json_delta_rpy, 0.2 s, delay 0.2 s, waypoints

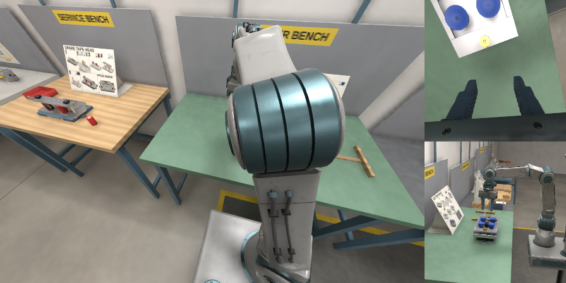R 477 193 257, 0 0 -100, -96 27 0, 48. Base. Head 14 49. Camera -1 170 589, 64 16 -75, 25 -97 0

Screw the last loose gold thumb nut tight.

{"done": true}
